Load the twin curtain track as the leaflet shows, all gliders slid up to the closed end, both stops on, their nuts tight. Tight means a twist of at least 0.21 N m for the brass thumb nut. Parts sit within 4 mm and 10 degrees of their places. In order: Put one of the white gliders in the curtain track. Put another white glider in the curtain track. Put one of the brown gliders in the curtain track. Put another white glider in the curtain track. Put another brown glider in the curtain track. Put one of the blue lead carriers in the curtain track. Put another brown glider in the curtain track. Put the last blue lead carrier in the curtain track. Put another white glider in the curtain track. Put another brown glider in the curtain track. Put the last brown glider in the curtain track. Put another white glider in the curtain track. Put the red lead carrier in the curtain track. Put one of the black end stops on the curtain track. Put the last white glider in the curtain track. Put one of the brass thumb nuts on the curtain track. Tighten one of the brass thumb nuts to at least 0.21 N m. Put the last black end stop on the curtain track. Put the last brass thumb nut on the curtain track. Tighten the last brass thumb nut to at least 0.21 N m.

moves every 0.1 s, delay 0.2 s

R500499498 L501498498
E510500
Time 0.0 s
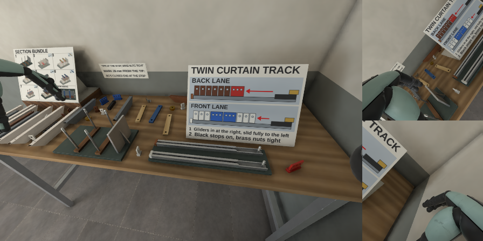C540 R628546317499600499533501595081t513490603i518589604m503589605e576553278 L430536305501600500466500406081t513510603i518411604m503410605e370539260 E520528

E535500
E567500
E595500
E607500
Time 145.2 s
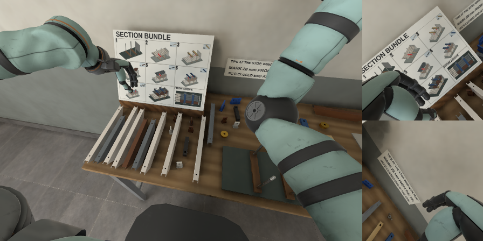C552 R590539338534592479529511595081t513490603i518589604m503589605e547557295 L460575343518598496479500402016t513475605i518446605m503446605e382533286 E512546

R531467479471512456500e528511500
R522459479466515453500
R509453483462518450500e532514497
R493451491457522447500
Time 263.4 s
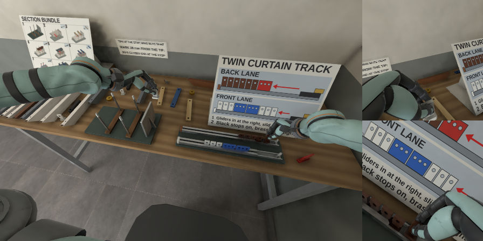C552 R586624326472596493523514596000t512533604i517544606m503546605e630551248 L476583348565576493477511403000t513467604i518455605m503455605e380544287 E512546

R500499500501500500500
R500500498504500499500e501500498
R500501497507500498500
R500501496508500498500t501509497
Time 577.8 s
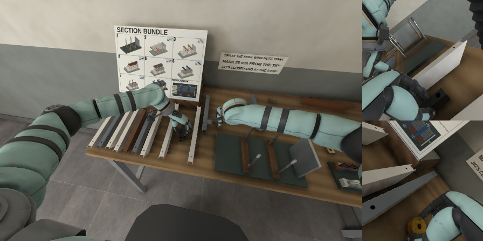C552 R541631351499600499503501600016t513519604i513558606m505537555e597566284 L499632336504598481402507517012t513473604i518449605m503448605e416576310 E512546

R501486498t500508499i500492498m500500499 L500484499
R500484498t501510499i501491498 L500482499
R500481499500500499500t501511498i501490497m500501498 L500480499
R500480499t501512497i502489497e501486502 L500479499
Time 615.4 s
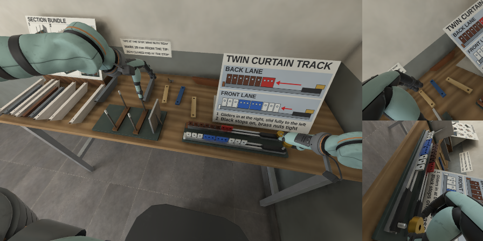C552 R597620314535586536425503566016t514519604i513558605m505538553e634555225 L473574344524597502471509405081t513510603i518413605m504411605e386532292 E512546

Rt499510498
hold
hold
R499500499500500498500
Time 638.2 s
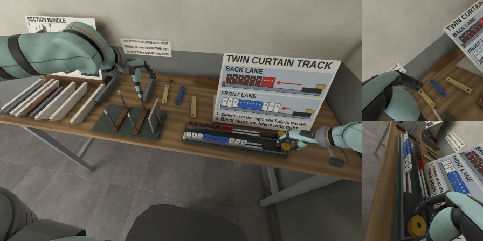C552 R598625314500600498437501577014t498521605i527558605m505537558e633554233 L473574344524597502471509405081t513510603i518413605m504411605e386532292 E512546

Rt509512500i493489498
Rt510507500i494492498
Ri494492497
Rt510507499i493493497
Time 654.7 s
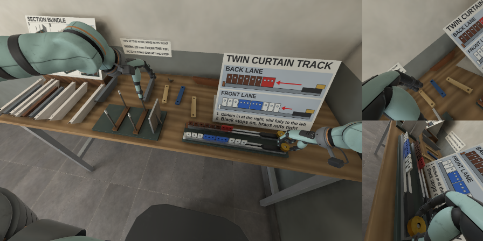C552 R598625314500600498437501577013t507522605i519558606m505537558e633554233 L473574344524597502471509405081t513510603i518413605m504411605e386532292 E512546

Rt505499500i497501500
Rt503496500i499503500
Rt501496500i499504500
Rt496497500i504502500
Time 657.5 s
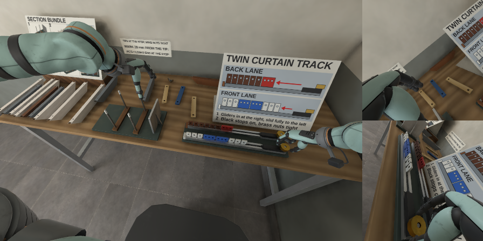C552 R598625314500600498437501577019t503518605i522561606m505537558e633554233 L473574344524597502471509405081t513510603i518413605m504411605e386532292 E512546

Rt506512500i495489498
Rt509512500i493489498
Rt510507500i494492498
Ri494492498
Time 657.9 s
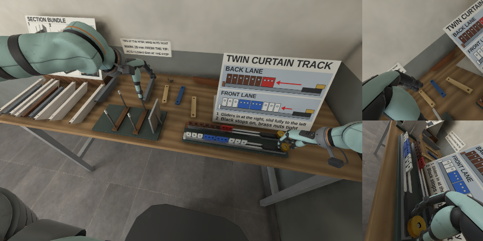C552 R598625314500600498437501577006t498527605i527553605m505537558e633554233 L473574344524597502471509405081t513510603i518413605m504411605e386532292 E512546

Rt511507499i494492497
Rt511507498i493493497
Rt512508498i492492497
Rt512509497i492492497
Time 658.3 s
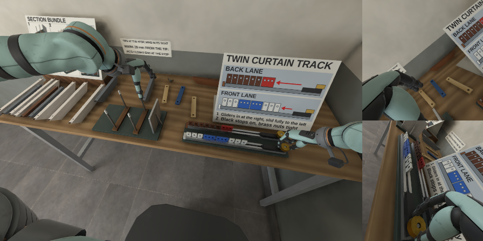C552 R598625314500600498437501577009t501525605i524555606m505537558e633554233 L473574344524597502471509405081t513510603i518413605m504411605e386532292 E512546

Rt512510497i493490497
Rt511511497i495489497
Rt509512497
Rt504499500i498501500
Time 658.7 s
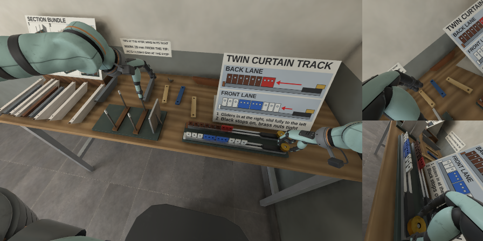C552 R598625314500600498436501577014t510521605i515559606m505537558e633554233 L473574344524597502471509405081t513510603i518413605m504411605e386532292 E512546

Rt502496500i499504500
Rt500496500
Rt494497500i505502500
Rt487501500i512498500
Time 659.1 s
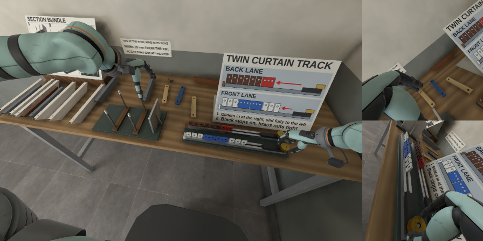C552 R598625314500600498437501577019t515518605i512562606m505537558e633554233 L473574344524597502471509405081t513510603i518413605m504411605e386532292 E512546

Rt483506500i516494500
Rt487508499i513492499
Rt495509499i505492499
Rt503511499i497490498
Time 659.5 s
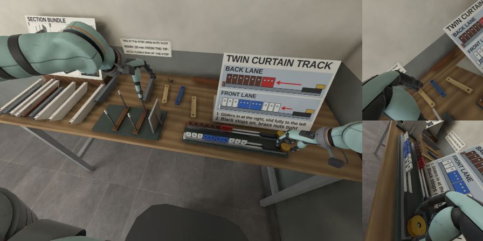C552 R598625314500600498437501577014t498521605i528558606m505537558e633554233 L473574344524597502471509405081t513510603i518413605m504411605e386532292 E512546

Rt508512500i493489498
Rt510508500
Rt510507500i495492498
Rt510507499i494492497
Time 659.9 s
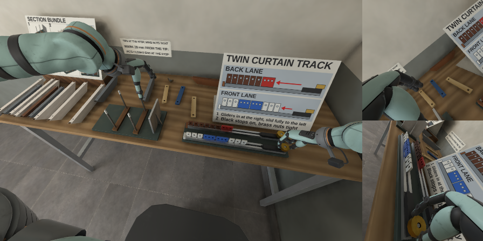C552 R598625314500600498437501577006t499526605i527553605m505537558e633554233 L473574344524597502471509405081t513510603i518413605m504411605e386532292 E512546

Rt511507498i493492497
Rt512507498i492493497
Rt513508498i492492497
Rt512509497i492491497
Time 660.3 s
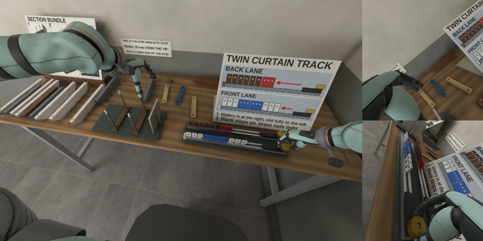C552 R598625314500600498437501577011t503523605i522556606m505537558e633554233 L473574344524597502471509405081t513510603i518413605m504411605e386532292 E512546

Rt511511497i494490497
Rt509512497
Rt505500500i498500500
Rt503497500i498503500
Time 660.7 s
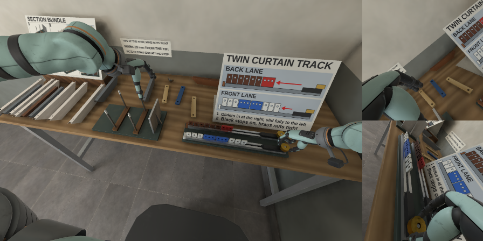C552 R598625314500600498437501577015t512521605i513559605m505537558e633554233 L473574344524597502471509405081t513510603i518413605m504411605e386532292 E512546

Rt502496500i499504500
Rt497496500i502503500
Rt489499500i509500500
Rt484504500i515495500
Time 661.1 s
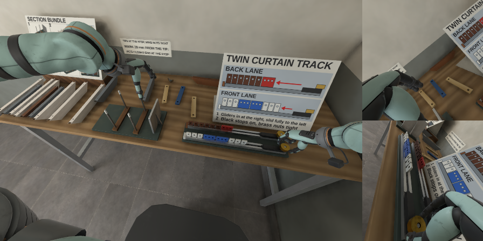C552 R598625314500600498437501577020t514518605i512563606m505537558e633554233 L473574344524597502471509405081t513510603i518413605m504411605e386532292 E512546

Rt484508499i515492500
Rt491509499i508492499
Rt501510500i500491499
Rt507512500i494489498
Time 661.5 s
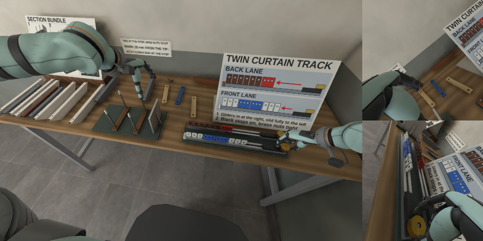C552 R598625314500600498437501577013t498521605i528558606m505537558e633554233 L473574344524597502471509405081t513510603i518413605m504411605e386532292 E512546

Rt509511500i494489498
Rt510507500i495492498
Ri494492497
Rt511506499i493493497
R499499499t511507498i492493497
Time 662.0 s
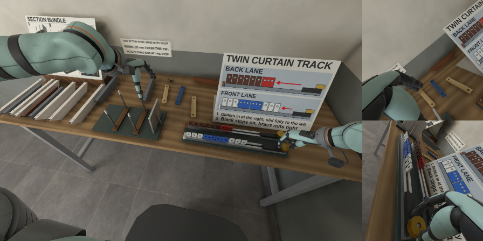C552 R598625314500600498437501577006t500526605i527553606m505537558e633554233 L473574344524597502471509405081t513510603i518413605m504411605e386532292 E512546

Rt512508497i492492497
Rt513509497i493492497
Rt512510497i493490497
Rt511511497
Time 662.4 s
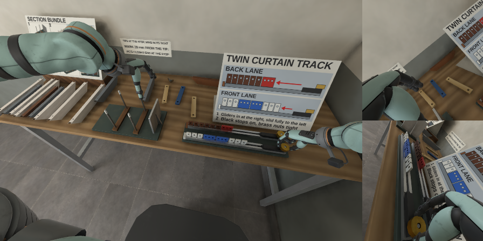C552 R598625314500600498437501577012t503523605i521557606m505537558e633554233 L473574344524597502471509405081t513510603i518413605m504411605e386532292 E512546

hold
Rt503499500i498502500
Rt502496500i499505500
Rt499496500i500504500
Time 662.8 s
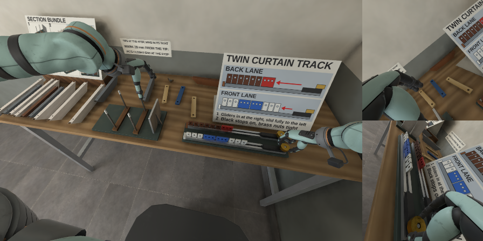C552 R598625314500600498437501577015t514521605i512559605m505537558e633554233 L473574344524597502471509405081t513510603i518413605m504411605e386532292 E512546

Rt493498500i507502500
Rt486502500i514497500
Rt483506500i516493500
Rt488508499i511492499
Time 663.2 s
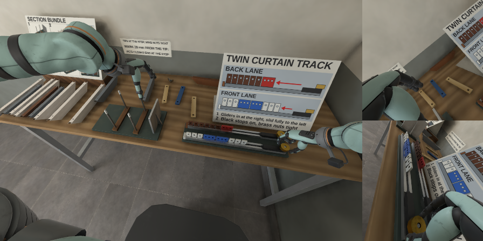C552 R598625314500600498437501577020t511517605i516563606m505537558e633554233 L473574344524597502471509405081t513510603i518413605m504411605e386532292 E512546

Rt497510499i503491499
Rt505512500i496490499
Rt508512500i493489498
Rt510508500i494492498
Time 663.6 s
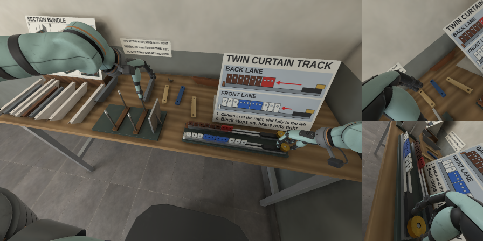C552 R598625314500600498437501577009t497524604i529555605m505537558e633554233 L473574344524597502471509405081t513510603i518413605m504411605e386532292 E512546

Rt510507500
Rt510507499i495492497
Rt510507499i494493497
Rt511507498i493493497
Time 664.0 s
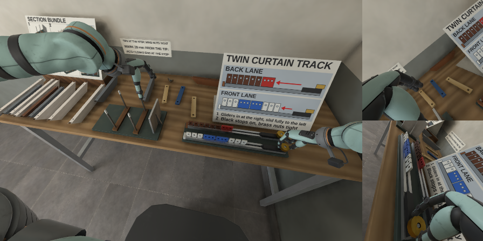C552 R598625314500600498437501577007t499526605i526553606m505537558e633554233 L473574344524597502471509405081t513510603i518413605m504411605e386532292 E512546

Rt511508498i493492497
R500499499t511509498i494492497
Rt511510498i495491497
Ri496490497
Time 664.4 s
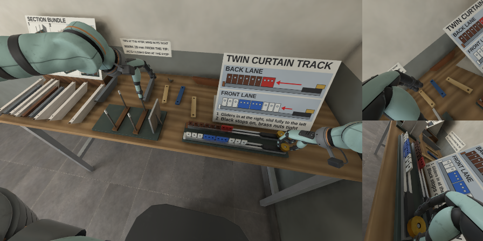C552 R598625314500600498436501577012t504523605i521557606m505537558e633554233 L473574344524597502471509405081t513510603i518413605m504411605e386532292 E512546

Rt503499500i498501500
Rt501496500i500504500
Rt499496500i501504500
Rt496498500i504502500
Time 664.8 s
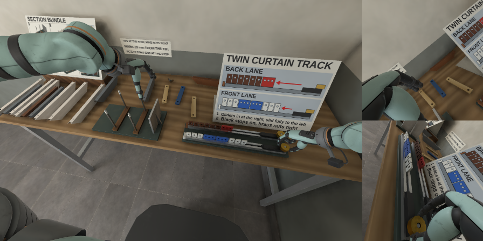C552 R598625314500600498437501577016t509520605i517560606m505537558e633554233 L473574344524597502471509405081t513510603i518413605m504411605e386532292 E512546

Rt491502500i508498500
Rt489505500i511495500
Rt490507499i509493500
Rt497508499i504493499
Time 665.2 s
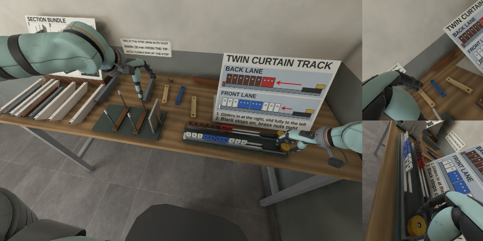C552 R598625314500600498437501577019t505518605i521562606m505537558e633554233 L473574344524597502471509405081t513510603i518413605m504411605e386532292 E512546

Rt504510500i497491499
Rt508512500i493489498
Rt510508500
hold
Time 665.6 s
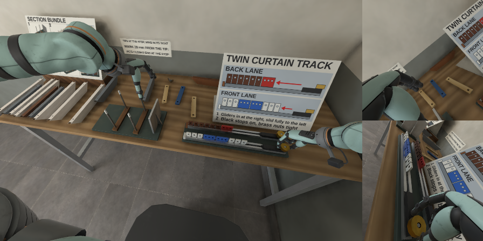C552 R598625314500600498437501577006t497526605i528553605m505537558e633554233 L473574344524597502471509405081t513510603i518413605m504411605e386532292 E512546

hold
Ri495492498
Rt509507500
Ri495493497
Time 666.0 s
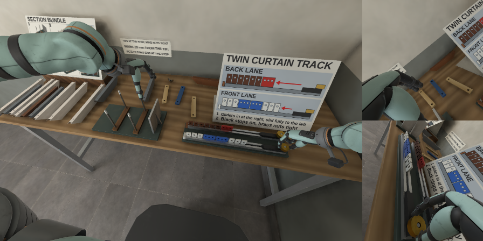C552 R598625314500600498437501577006t500527605i526553606m505537558e633554233 L473574344524597502471509405081t513510603i518413605m504411605e386532292 E512546

Rt509507499
hold
hold
Rt506510498i496491497
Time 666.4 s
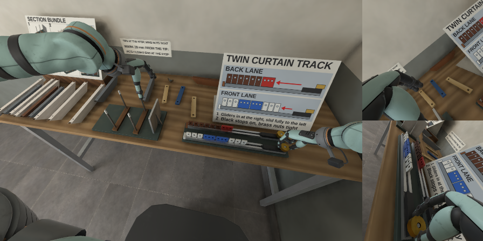C552 R598625314500600498437501577008t501525605i524554605m505537558e633554233 L473574344524597502471509405081t513510603i518413605m504411605e386532292 E512546

Rt503506499i498495498
Rt499499500i502502500
Rt497496500i503504500
Rt500495500i500505500
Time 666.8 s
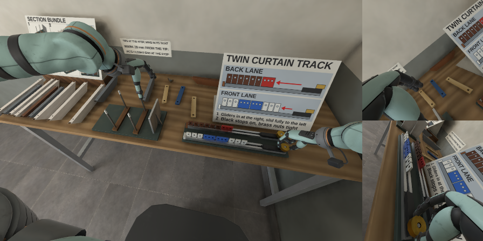C552 R598625314500600498437501577009t500525605i525555605m505537558e633554233 L473574344524597502471509405081t513510603i518413605m504411605e386532292 E512546

Rt506494500i495506500
Rt511494500i490505500
Rt512496500i488504500
Rt499501500i501499500
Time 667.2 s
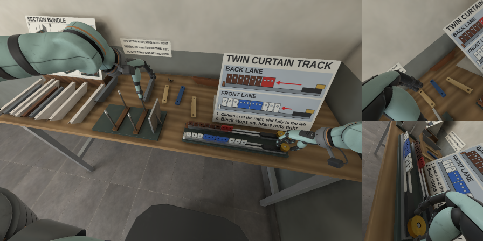C552 R598625314500600498437501577018t505519605i521562605m505537558e633554233 L473574344524597502471509405081t513510603i518413605m504411605e386532292 E512546

Rt502499500i498500500m500499503
Rt503499500i497500500m500499504
Rt505504500i494502500
Rt503507500i497497500
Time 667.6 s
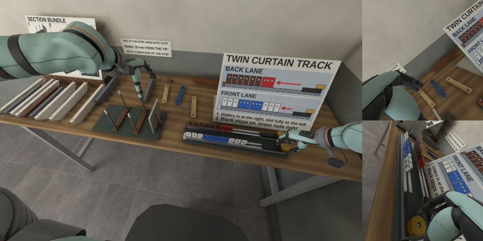C552 R598625314500600498437501577019t509518605i517562605m505537560e633554233 L473574344524597502471509405081t513510603i518413605m504411605e386532292 E512546

Ri499495500
Rt501501500i500495500
Rt500503499i500498500
Rt501507498i501495499
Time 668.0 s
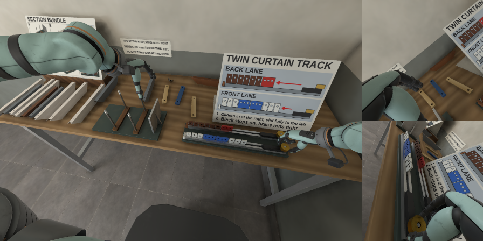C552 R598625314500600498437501577014t513521605i513560605m506536561e633554233 L473574344524597502471509405081t513510603i518413605m504411605e386532292 E512546

Rt501512497i501491498m500500497
Ri501490498
hold
Rm500500497
hold
Rm500500497
hold
Rm500500497
hold
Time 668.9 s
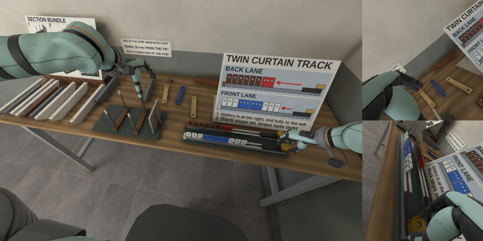C552 R598625314500600498437501577014t513522605i513560605m506536555e633554233 L473574344524597502471509405081t513510603i518413605m504411605e386532292 E512546

hold
hold
Rt500511497m500501499
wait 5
R499497500
hold
hold
Rt501508498i501493498m500500501
Rt500498500i500502500m500500502
Rt499495500i501505500
R499498499t494497500i505504500m500500502
Rt488501500i511500500m500500502
